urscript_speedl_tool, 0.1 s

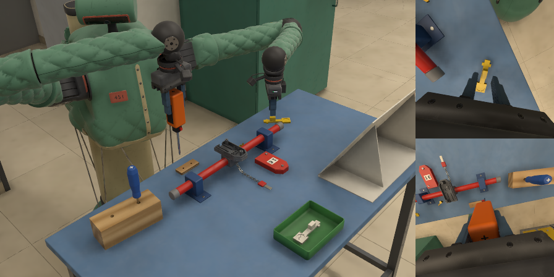R -126 670 1175, 0 100 1, -71 1 -71, 42. L 202 905 1534, 0 100 0, 0 0 100, 30. Base. Camera 959, -3 56 83, 100 5 0

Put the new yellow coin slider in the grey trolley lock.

speedl(in_tool([0.000, 0.000, 0.000, 0.00, 0.00, 0.00]), a=5) # right
rq_move(181) # right
speedl(in_tool([0.001, 0.005, 0.081, 0.00, 0.00, 0.00]), a=5) # left
rq_move(185) # left
set_base([0.000, 0.000, 0.00])
